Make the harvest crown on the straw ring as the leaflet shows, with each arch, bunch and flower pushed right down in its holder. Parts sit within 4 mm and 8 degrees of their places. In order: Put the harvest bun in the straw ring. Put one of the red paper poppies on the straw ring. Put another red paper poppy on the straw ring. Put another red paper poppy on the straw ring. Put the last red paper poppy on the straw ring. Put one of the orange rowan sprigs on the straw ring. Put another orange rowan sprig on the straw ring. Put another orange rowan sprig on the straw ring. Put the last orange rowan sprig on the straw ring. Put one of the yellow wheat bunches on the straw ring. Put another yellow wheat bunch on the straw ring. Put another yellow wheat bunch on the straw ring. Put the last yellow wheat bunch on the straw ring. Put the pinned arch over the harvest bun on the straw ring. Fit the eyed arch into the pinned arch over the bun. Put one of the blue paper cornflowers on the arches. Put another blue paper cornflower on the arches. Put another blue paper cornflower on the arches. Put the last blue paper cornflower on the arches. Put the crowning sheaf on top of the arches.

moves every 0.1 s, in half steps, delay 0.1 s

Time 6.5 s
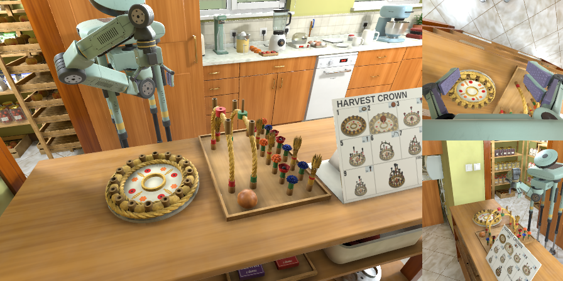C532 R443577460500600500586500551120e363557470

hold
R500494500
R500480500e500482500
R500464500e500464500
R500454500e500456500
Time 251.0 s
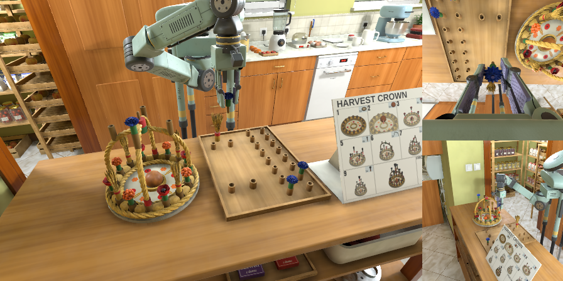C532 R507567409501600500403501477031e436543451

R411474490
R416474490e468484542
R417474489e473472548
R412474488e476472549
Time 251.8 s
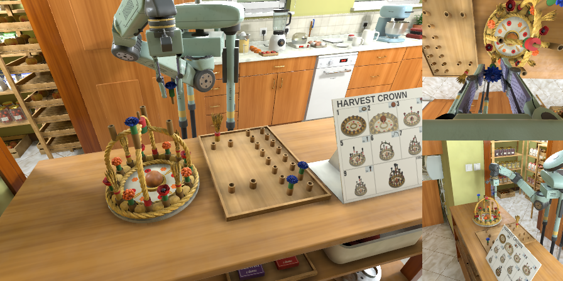C532 R467556403500600501403501477031e422537469

R411500472
R412500470e497498506
R418502469
R424504463e507498492
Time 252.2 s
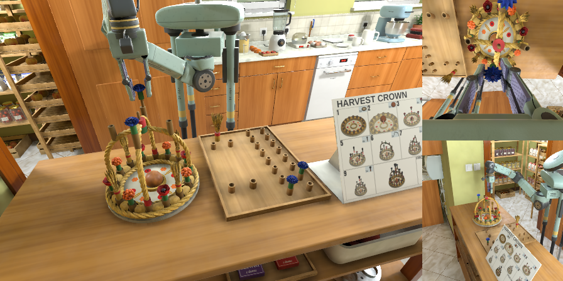C532 R447556397501600501403501477031e420536472

R437510458
R449514459
R460518467
R475524479
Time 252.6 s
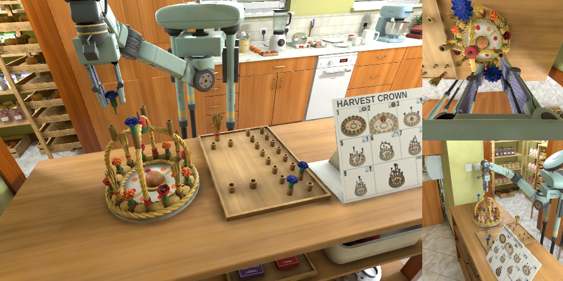C532 R432557389501600501403501477031e423537468

R491526491
R499516498
hold
hold
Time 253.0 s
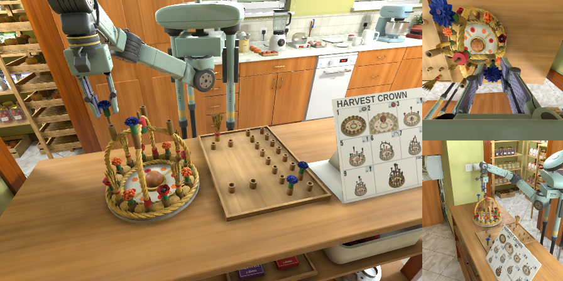C532 R429562386500600501403500477031e422540467

R501504497
R500510496
R501514497
R500516500
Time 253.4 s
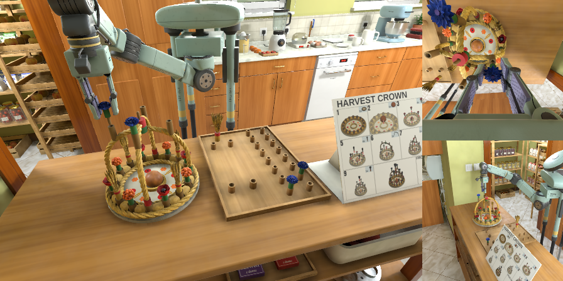C532 R429563386500600500403500477031e421540467

R500518500
R499518498
R501518497
R499518498
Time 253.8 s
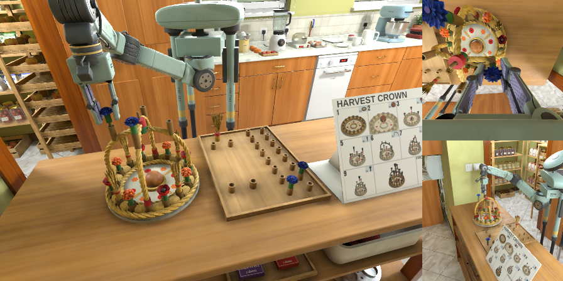C532 R429567385500600500403500477031e420542467

R500516500
R500510500
R500506500
R500508500
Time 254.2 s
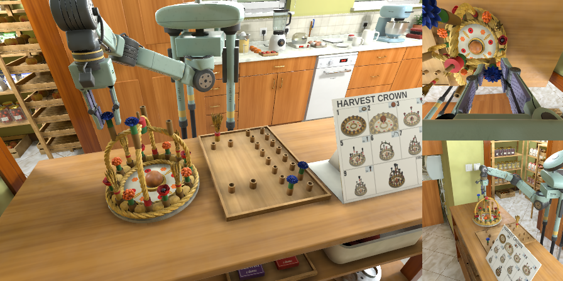C532 R429570385500600500403500477031e419543468

R499510498
hold
hold
R500510500
R500512500
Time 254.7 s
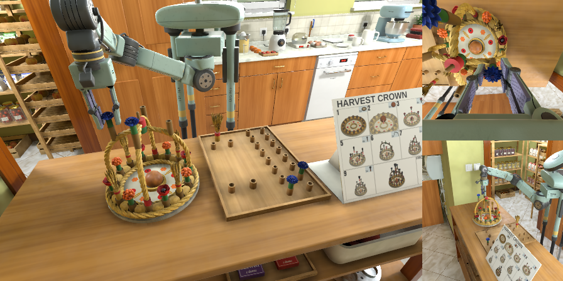C532 R429570385500600500403500477031e419543468

hold
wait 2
R500506500
R498502501500500500523
R498500501
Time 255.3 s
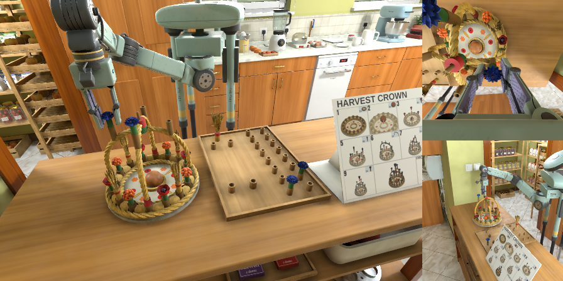C532 R429570386500600500403500477031e418543468

hold
hold
hold
hold
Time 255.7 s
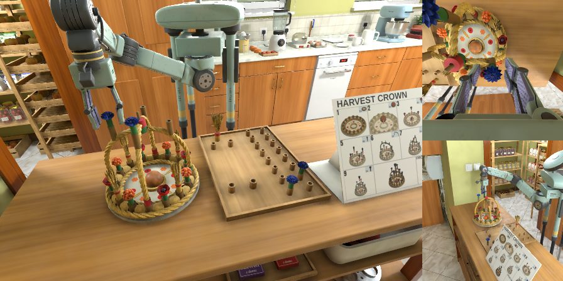C532 R429570386500600500403500477054e418543469

hold
hold
R502480499
R502462499
R500454500
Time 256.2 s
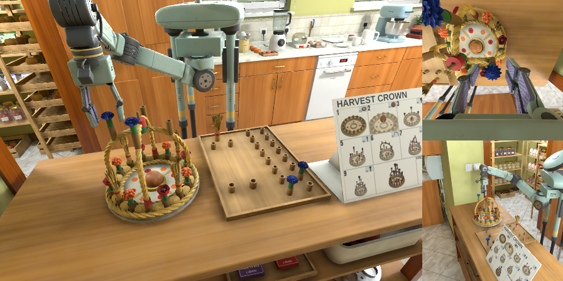C532 R429567386500600500403500477054e419542468

R500452500
R500458500e528474492
R504470500
R518484504
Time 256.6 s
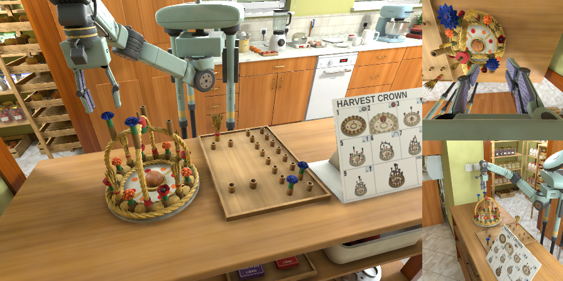C532 R429557386500600500403500477054e424537466

R534496509
R550500514
R565500516
R576500516
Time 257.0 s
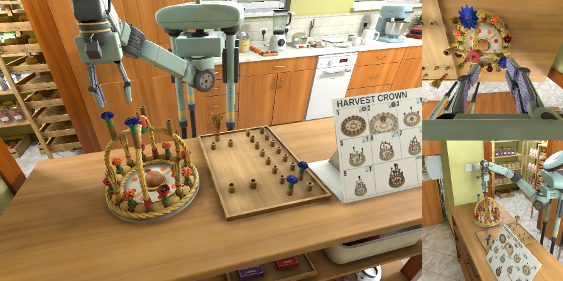C532 R438556388499600500403499477054e425536467

R585498516
R588498517
R593498518
R594500520e515496485
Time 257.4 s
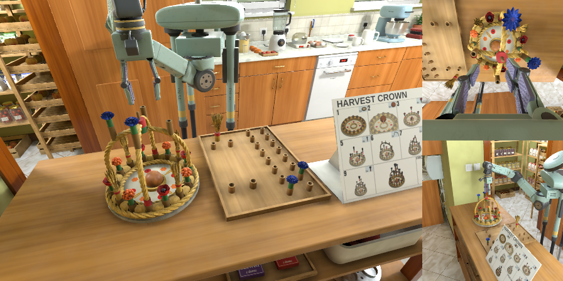C532 R457556392499600500403499477054e426533468

R591502518
R595508513e521500475
R597512508
R594518502
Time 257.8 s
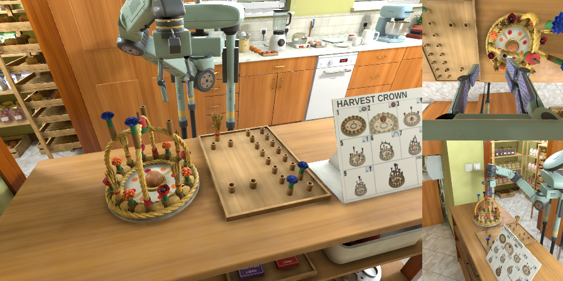C532 R478557395499600500403499477054e431532464

R589522498e532518454
R594528493e537532442
R596532490
R592534490
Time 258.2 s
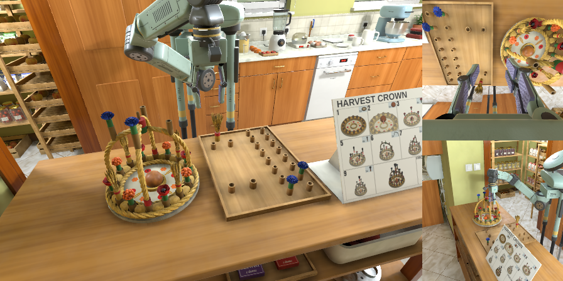C532 R499562395499600500403499477054e439535455

R586536491
R583538490
R585536489
R583536490
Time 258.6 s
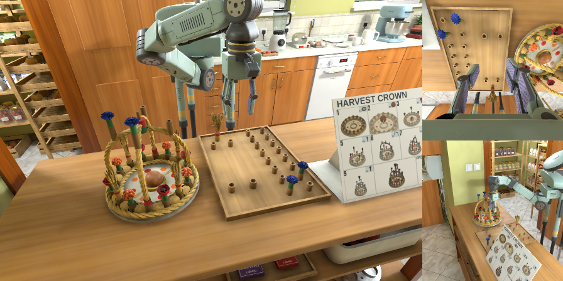C532 R518570392499600500403499477054e450537446

R584540492499500498503
R586542491
R584540492
R584544496500500500496
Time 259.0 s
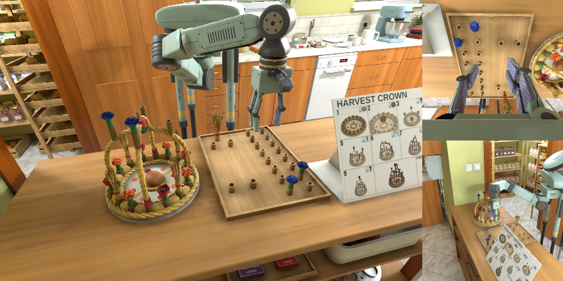C532 R537579391499600500403500477057e463541439

R584548496500500500495
R581550495
R580556496
R570564499
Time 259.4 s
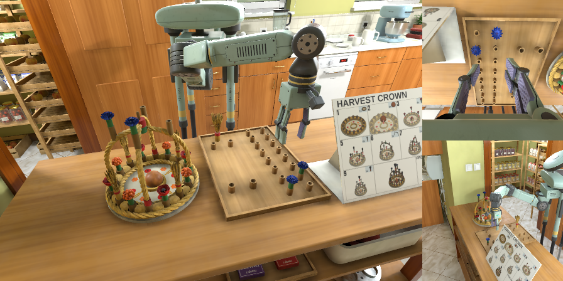C532 R556590390499600501403499477052e478546434

R556572502
R536578504
R520578503
R507570501499500498503
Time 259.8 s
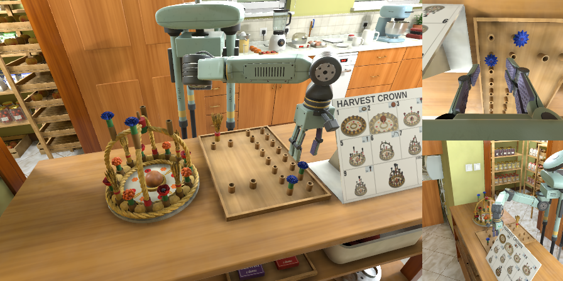C532 R566606390499600501403499477052e487553431

R502558499
R499544498
R500532500500500500496
R500516500
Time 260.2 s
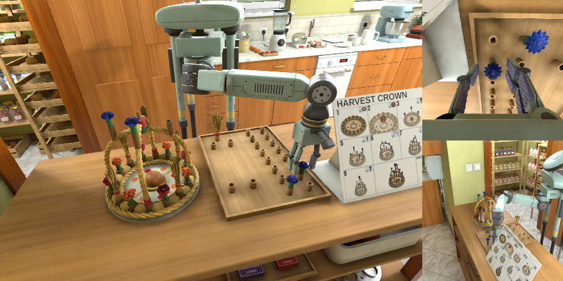C532 R567618390500600501403500477055e486559429

hold
hold
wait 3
R501500497500500500497
R499500494
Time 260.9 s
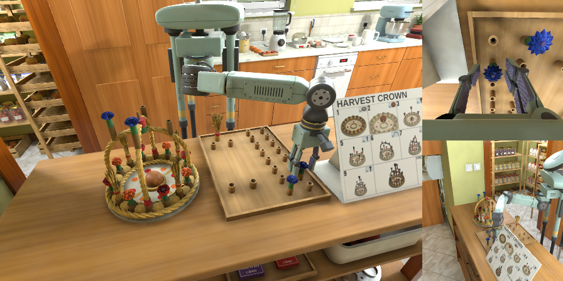C532 R567620390500600500403500477051e486560429

R500500496
hold
hold
hold
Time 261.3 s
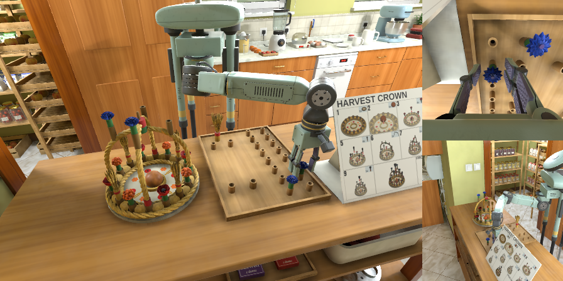C532 R567620389500600500403500477048e486560429

hold
hold
R500500500500500500480
hold
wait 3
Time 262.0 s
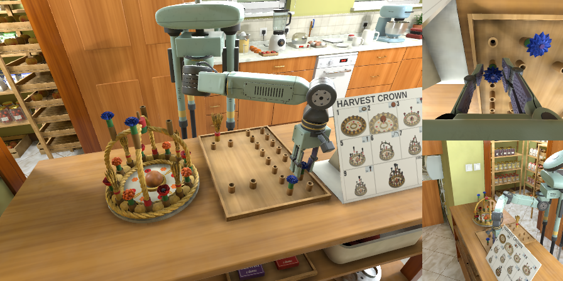C532 R567620389500600500403500477033e486560429

hold
hold
R500500500500500500496
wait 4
R500494500
R499486498
R499480498
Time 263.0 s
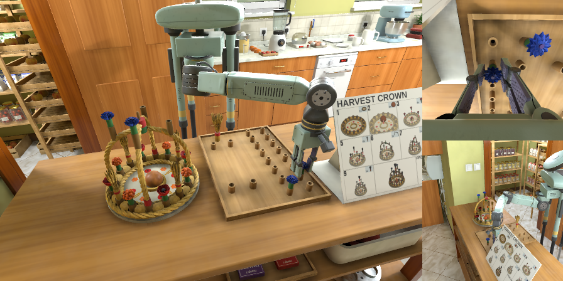C532 R567619389500600501403500477031e486560429

R500478500
R500476500
R498474501
R500472500
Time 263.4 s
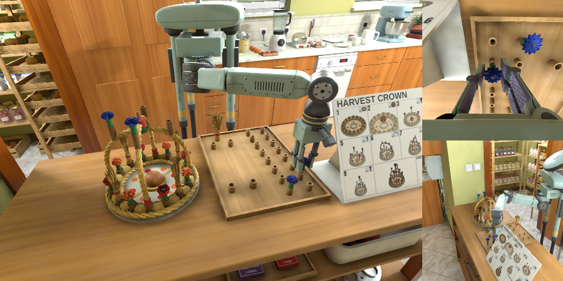C532 R567614389500600500403500477031e486558429

R502466499
R500456500
R494448501
R478442505
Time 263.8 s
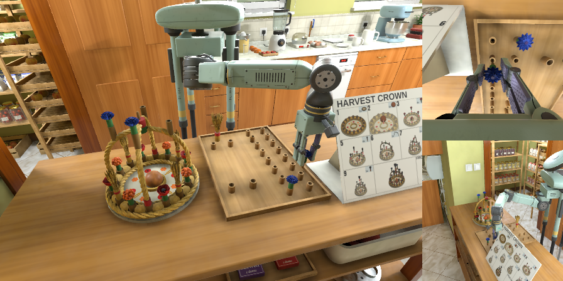C532 R567607389500600500403500477031e487554431

R455442508
R437444513
R423442518
R420444520
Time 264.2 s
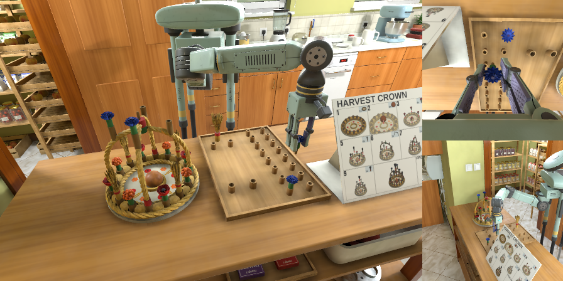C532 R558594391500600500403500477031e479548433

R421444517
R416444517
R415446518
R414450521e433498522
